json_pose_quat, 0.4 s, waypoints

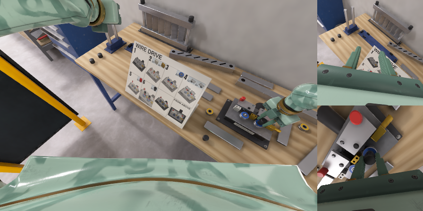R 354 -479 105, -1 0 -100, -95 -32 1, 26. L 564 180 429, 82 0 -57, 0 -100 0, 46. Base. Camera 102 3 660, 50 2 -87, 3 -100 0
{"right": {"position": [0.354, -0.479, 0.105], "rotation": [0.003, 0.812, -0.584, -0.002], "gripper": 0.026}, "left": {"position": [0.564, 0.180, 0.429], "rotation": [0.001, -0.887, 0.000, -0.463], "gripper": 0.046}, "base": [0.000, 0.000, 0.000]}

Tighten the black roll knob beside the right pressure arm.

{"right": {"position": [0.353, -0.480, 0.103], "rotation": [0.001, 0.496, -0.868, -0.003], "gripper": 0.000}}
